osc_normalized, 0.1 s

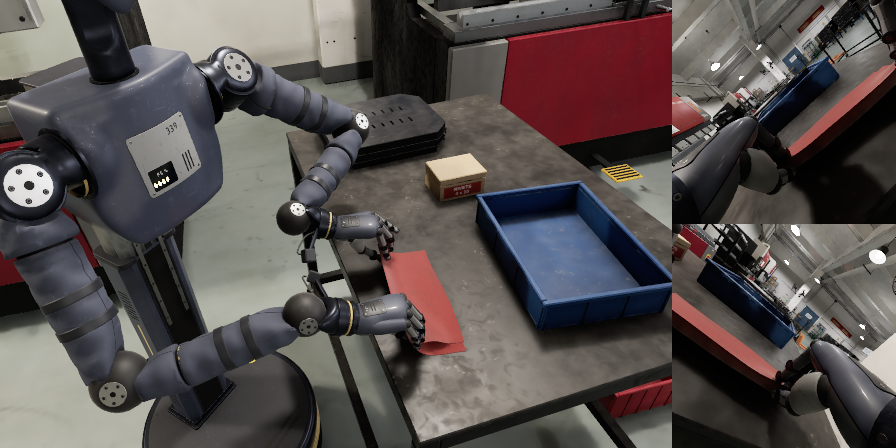R 560 85 890, 39 33 -86, 61 61 51, 0, tips 16 34 125, 24 49 125, 5 49 126, -13 48 122, -28 49 109. L 417 252 889, 38 34 -86, -74 -45 -50, 1, tips 14 -33 125, 20 -49 125, 5 -48 125, -13 -48 122, -28 -88 110. Camera 810 -461 1616, -46 64 -61, 84 54 -8

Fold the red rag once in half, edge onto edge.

[-0.015, -0.017, -0.023, 0.022, -0.016, 0.003, 0.99, 0.000, 0.000, 0.000, 0.000, 0.000, 0.000, 0.000, 0.000, 0.000, 0.000, 0.000, 0.000, 0.000, 0.000, 0.000, -0.020, -0.014, -0.026, 0.020, -0.021, 0.001, 1.00, 0.000, 0.000, 0.000, 0.000, 0.000, 0.000, 0.000, 0.000, 0.000, 0.000, 0.000, 0.000, 0.000, 0.000, 0.000]
